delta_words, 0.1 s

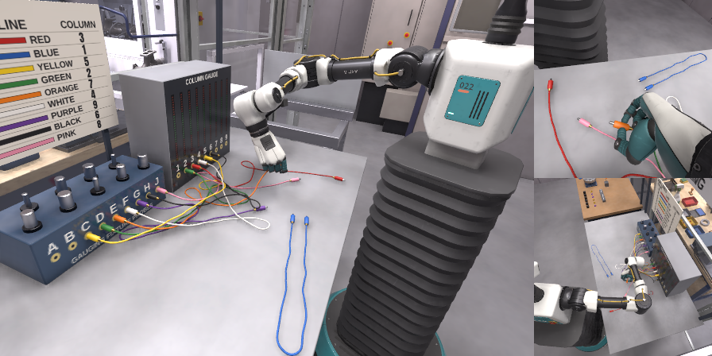R 67 435 856, 19 88 44, 50 30 -81, 2, tips 18 34 106, 19 57 108, 7 45 62, -10 42 56, -22 41 51. Base. Camera 515, 4 48 87, 100 -8 0

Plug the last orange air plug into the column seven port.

R left 10 up 9 near 3 tipaway 7 cw 4 tipleft 6 close 1t500506497i501495497m500500500r500500500l500501500 B500500500
